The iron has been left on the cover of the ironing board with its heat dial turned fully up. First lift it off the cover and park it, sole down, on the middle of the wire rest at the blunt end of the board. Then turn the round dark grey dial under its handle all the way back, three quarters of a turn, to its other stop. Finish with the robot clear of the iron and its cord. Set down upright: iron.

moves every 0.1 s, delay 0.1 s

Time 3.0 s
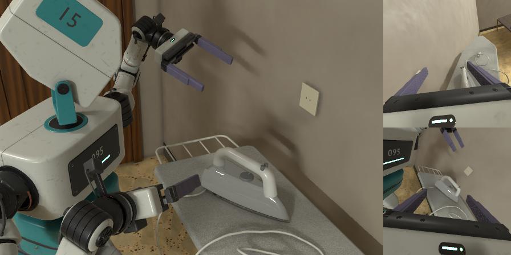C529 R489633430541536584587458475128e427674355 L520609525579533448439529426128e444641607

hold
L502503497502499501500
L505509492504498504500
L506511490505498505500
L505509491505499504500
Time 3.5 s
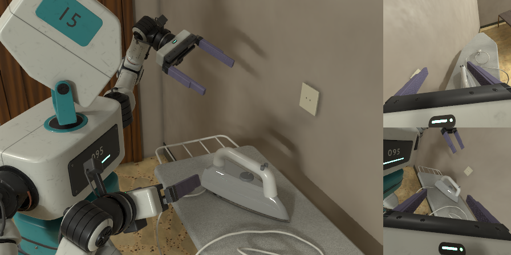C529 R489633430541536584587458475128e427674355 L521612522578539451439530426128e449637607

L504507493505499503500
L504507493505498503500
L504507493504498504500
L504507493505498504500e530490493
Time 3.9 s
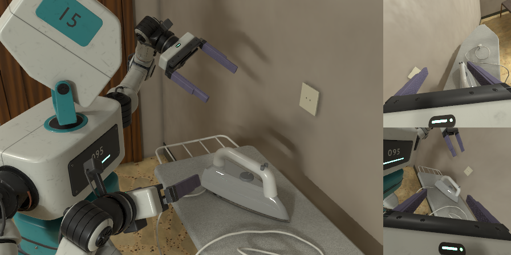C529 R489633430542536584587458475128e427674355 L523615519577546456439532427128e461633605

L503507493505498503500e526490493
L504509493504498504500e500480497
L505511491506497506500e465453498
L504512487509497507500e458437491
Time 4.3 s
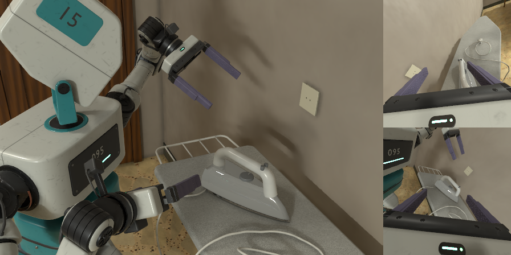C529 R489633430541536584587458475128e427674355 L525619516575555464440534427128e460621603

L504513484509498507500e470440482
L507516483510497509464e483439472
L508522480513495511500
L509528475517494513500e513432443
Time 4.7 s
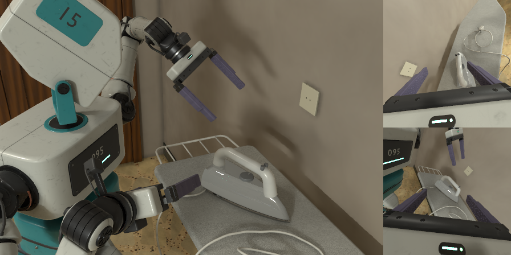C529 R488633430541536584587458475128e427674355 L527627509568570479440538430118e452591590

L510533474518494515500e535447438
L510537476517494515500e550466441
L509538480515494513500e555483448
L508534485513495510500e554499460
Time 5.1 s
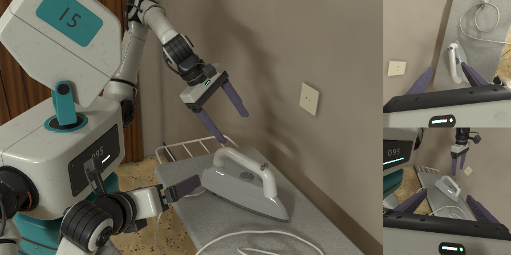C529 R489633430542536584587458475128e427674355 L531640499554584504438543435092e465575569

L507526491509497507500e544509475
L505517496505499504500e529511488
L502507499501500502500
hold
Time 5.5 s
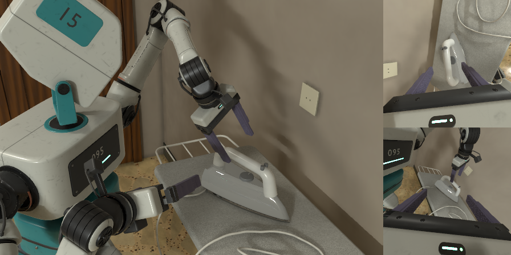C529 R489633430542536584587458475128e427674355 L534650495545588517436545437092e484577556

L500500500
hold
L501503500
L504508501e510507502
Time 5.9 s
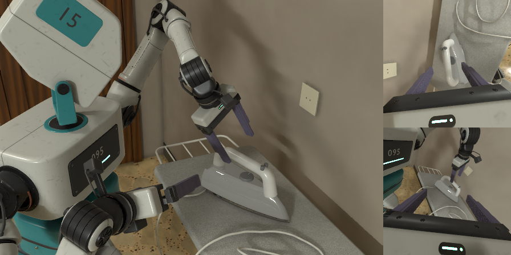C529 R489633430541536584587458475128e427674355 L534650495545588516436544437092e484578556

L508515503e519515505
L512523505e525522507
L514526505500500500464e526525507
L514526504e522524506
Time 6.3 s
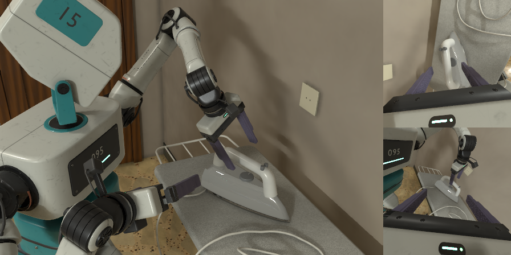C529 R489633430541536584587458475128e427674355 L538658497545588516436544437092e491583558

L512523504e517520505
L509517504e510513503
L505511503e505507502
L502505501
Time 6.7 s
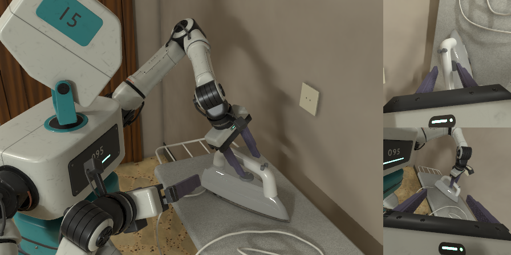C529 R489633430541536584587458475128e427674355 L542667499545588516436544437056e499592560

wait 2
L500500500500500500460
L500500500500500500460
L500500500500500500460
hold
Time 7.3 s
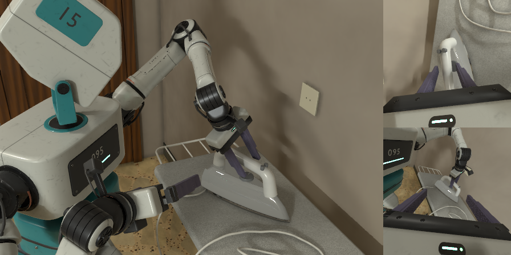C529 R489633430541536584587458475128e427674355 L543668499545588516436544437041e500593560

L500500500500500500460
L501499500500500500490
L501499500500500500490
L501500500500500500490
hold
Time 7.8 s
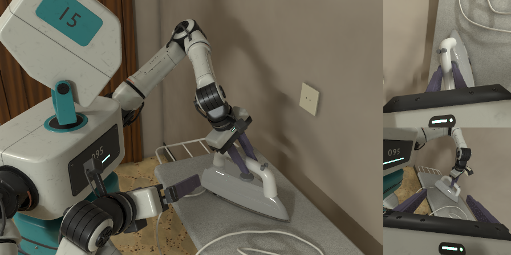C529 R488633430541536584587458475128e427674355 L543668499545588516436544437029e500593560

hold
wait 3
L500491500
L499482502500499500500
L496469509500495499500
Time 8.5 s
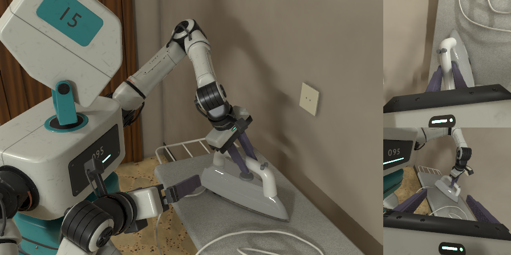C529 R489633430541536584587458475128e427674355 L543666499543589517435543437029e499592560

L489459518500491498500
L483464529500487498500
L480475538500484498500e483502523
L479485542500483499500e486507524
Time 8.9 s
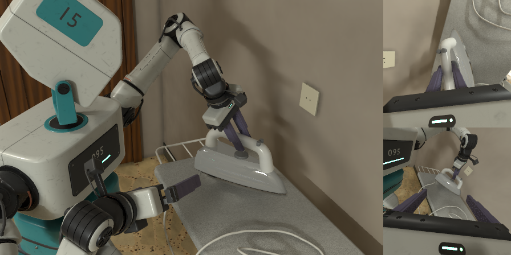C529 R489633430541536584587458475128e427674355 L536653511541588525449544426029e491590568

L479490540500482500500e485506523
L478493539501482500500e480501520
L478495538501482499500e475497518
L479496537501482499500e472494516
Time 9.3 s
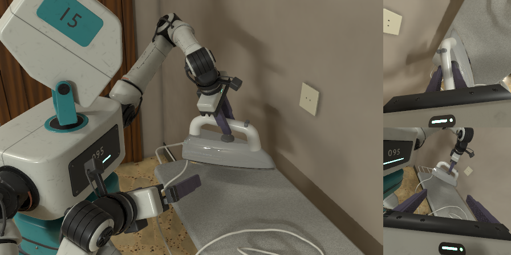C529 R489633430541536584587458475128e427674355 L528651529533588535471544415029e483592578

L479497536500482500500e471495515
L479499536500482500500e471497515
L479499536501482499500e470498514
L478500537501483500500e468498512
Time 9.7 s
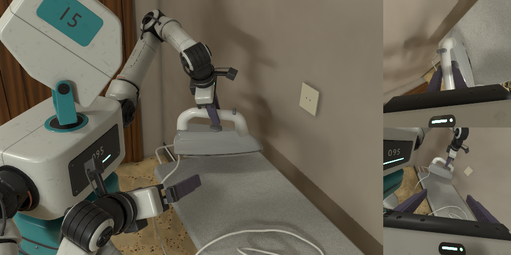C529 R489633430541536584587458475128e427674355 L519652546522588542495544410029e471591585

L478501538501483500500e465497510
L477504539501482500500e462496507
L477505539501482500500e463500507
L478508537501483500500e464498503
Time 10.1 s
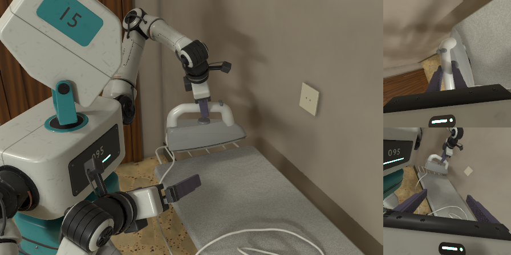C529 R489633430541536584587458475128e427674355 L510655563510588546519543412029e455592590

L480510534501485500500e468498502
L485510525501490500500e479502503
L491508515501495500500e488503503
L496503507
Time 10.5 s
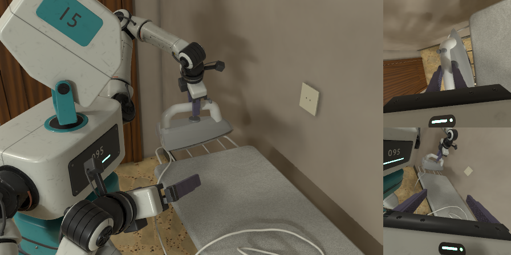C529 R489633430541536584587458475128e427674355 L503662574503588547533544416029e446593592

hold
hold
hold
hold
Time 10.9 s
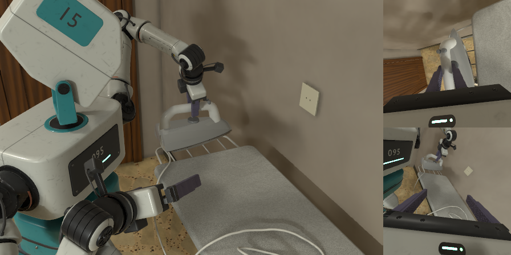C529 R489633430541536584587458475128e427674355 L503662575502588547533544416029e445594592

hold
L499503499501500500500
L500510499
L500514499501501501500
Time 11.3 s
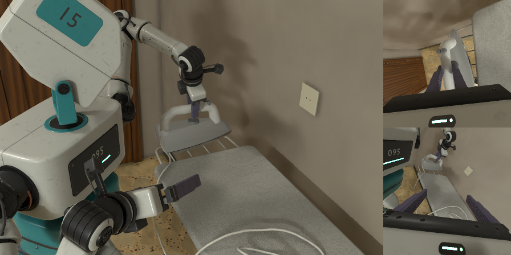C529 R489633430541536584587458475128e427674355 L503665575502588548533544417029e446594592

L499515499
L499513499
L499509499
L499507498
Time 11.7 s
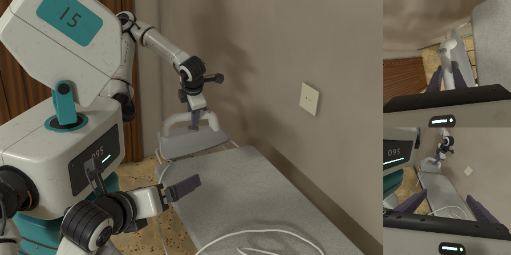C529 R489633430541536584587458475128e427674355 L503671576502588548531545417029e449595593

L499506497
hold
hold
hold
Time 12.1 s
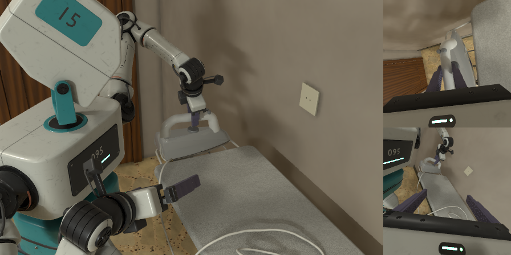C529 R488633430541536584587458475128e427674355 L503671575502587549532546417029e449595593

hold
hold
hold
hold
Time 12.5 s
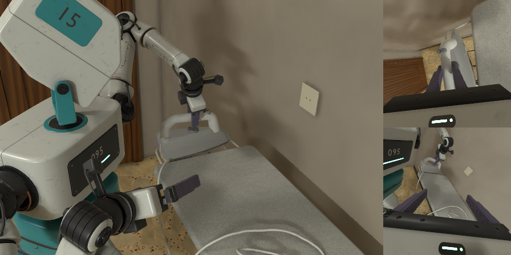C529 R488633430541536584587458475128e427674355 L503672575502587549532546417029e449595593

hold
hold
hold
hold
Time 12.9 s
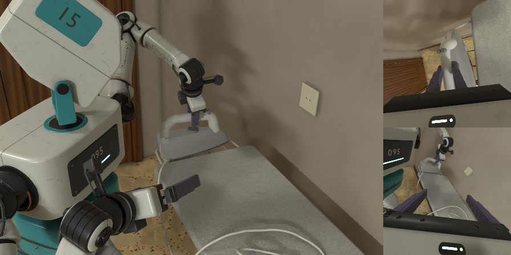C529 R488633430541536584587458475128e427674355 L503672575503587549532546417029e449595593

hold
hold
hold
hold
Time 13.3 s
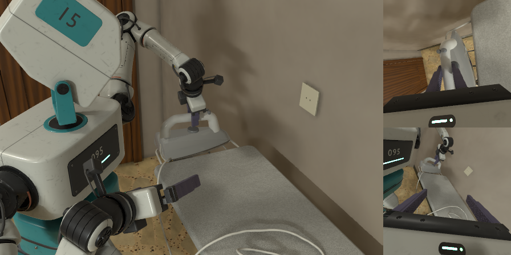C529 R488633430541536584587458475128e427674355 L503672575503587549532546417029e449595593

hold
L499502498
L499499498499500501500
L500493499499502501500
L500488500499504500500
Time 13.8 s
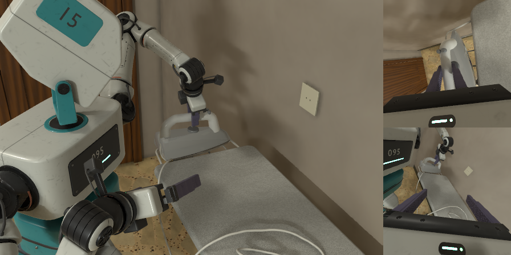C529 R489633430541536584587458475128e427674355 L503671575502588548530546416029e449595593

L500486502500504499500
L500489502501503500500
L500493501501502500500
hold
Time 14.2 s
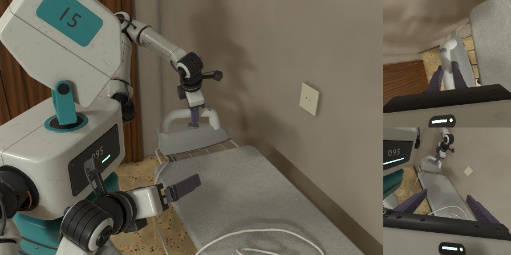C529 R489633430541536584587458475128e427674355 L504668576505588548526545415029e445595593

hold
L500496499
hold
hold
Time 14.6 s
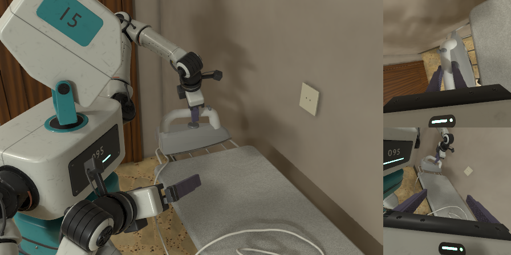C529 R489633430541536584587458475128e427674355 L504668576505588548526545415029e445595593

L500500499502501499500
L500504499503502498500
L499507499503502499500
L499507499
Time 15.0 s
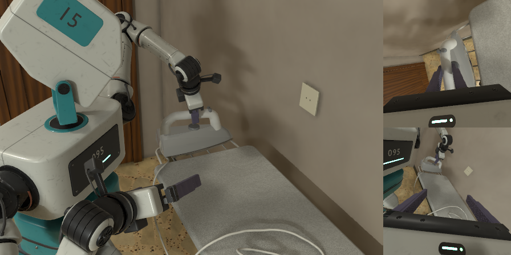C529 R489633430541536584587458475128e427674355 L504671577508586551525547416029e446595593

L499506499501500500500
L500503499
L499502499
L499502500500500501500
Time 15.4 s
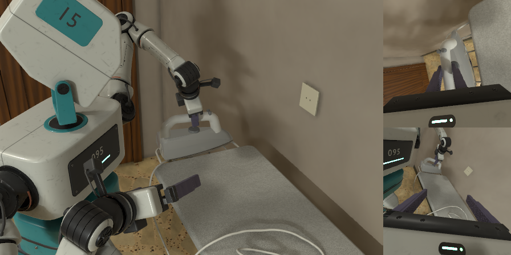C529 R489633430541536584587458475128e427674355 L504672576509585552526548416029e447595593

hold
hold
L499500500
L499502501500500501540
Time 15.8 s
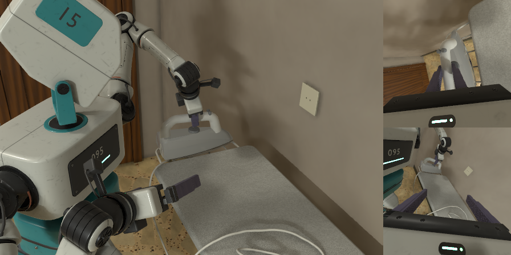C529 R489633430541536584587458475128e427674355 L504672576509585552526548416029e447596593

L499501501500500501540
L499501501500500501540
L499501501500500501540
L500501500500500500534
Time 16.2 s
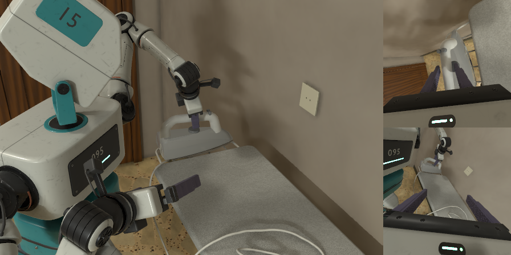C529 R489633430541536584587458475128e427674355 L504673577508585552525548416056e447596593

hold
hold
hold
L500500500500500501500
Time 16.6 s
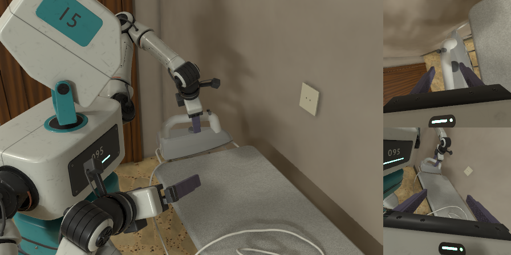C529 R489633430541536584587458475128e427674355 L504673577509585552525548416079e447596593

L499499500501499502500
L499499500502497504500
L498498500504495507500
L496497500506493509500
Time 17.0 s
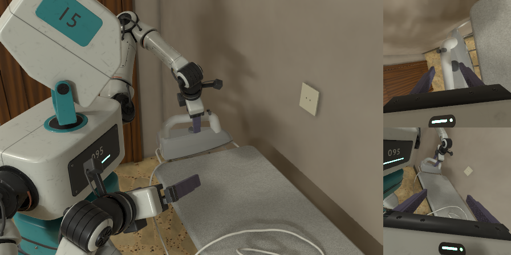C529 R488633430541536584587458475128e427674355 L503672577501584555526553419079e453594592

L496496500508492510500e533484481
L496495500509491511500e533477473
L496494498508491511500e533483473
L497494498508491512500
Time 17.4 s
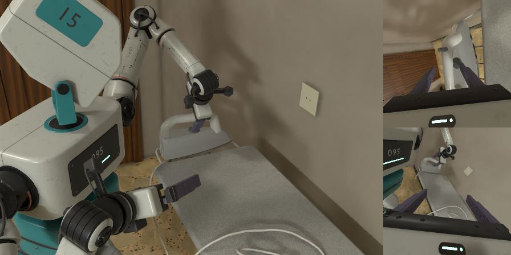C529 R489633430542536584587458475128e427674355 L502670577482576563526565429079e465588585

L498494498508491512500
L498495498508491511500
L498495498508491511500
L499496498508491511500
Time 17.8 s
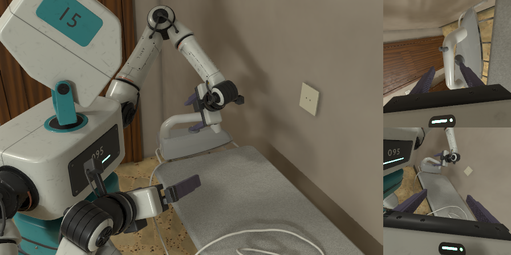C529 R489633430542536584587458475128e427674355 L501668576461562568522578442079e479586575

L500497498507491511500
L500498498506492510500
L500499499505495507500
L500499500504497504500
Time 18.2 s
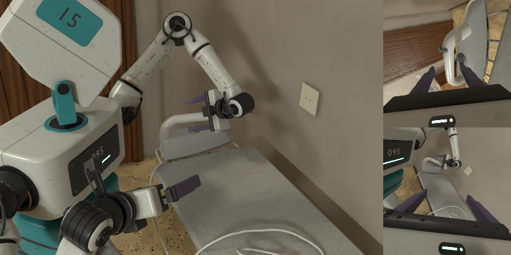C529 R489633430542536584587458475128e427674355 L501667575443546568515587454079e493589565

L499499500502498502500
L500500500
hold
hold
L500501500
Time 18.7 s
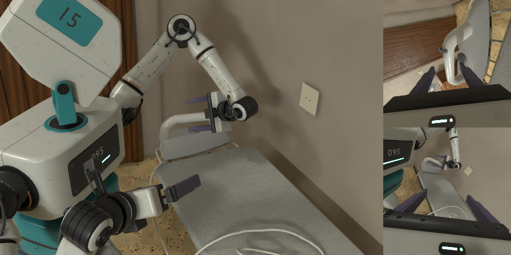C529 R489633430541536584587458475128e427674355 L501666575440544568515588456079e494589564

L499505501
L499508502499500500500
L501507502
L504506503
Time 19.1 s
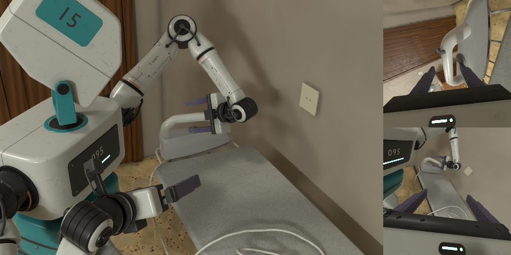C529 R488633430541536584587458475128e427674355 L500668575440544567514588455078e495590564

L506505504
L507504506
L506504508
L504504509
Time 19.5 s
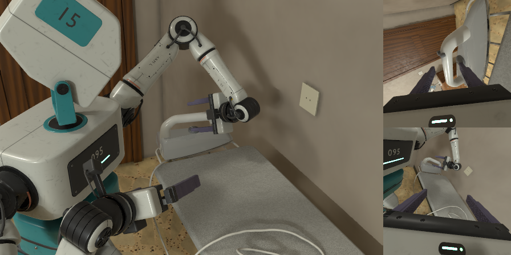C529 R488633429541535584587458475128e427674355 L502668576440544567514588455078e495591565

L502504509
L500504510
L498504509
L497504509
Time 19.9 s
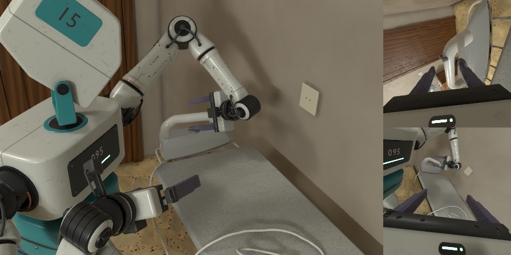C529 R488633429541535584587458475128e427674355 L503668579441545567515588454078e494591566

L495504508
L493504507
L492504505
L491504503
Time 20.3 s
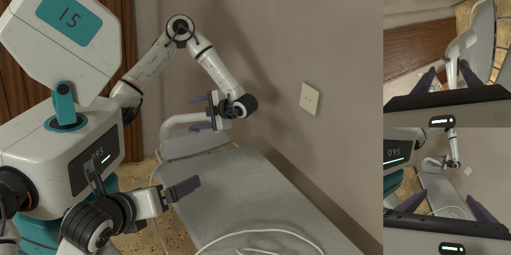C529 R489633430541536584587458475128e427674355 L501668581441545567515588455078e493591567

L491504501
L492504499
L492504497
L493504496
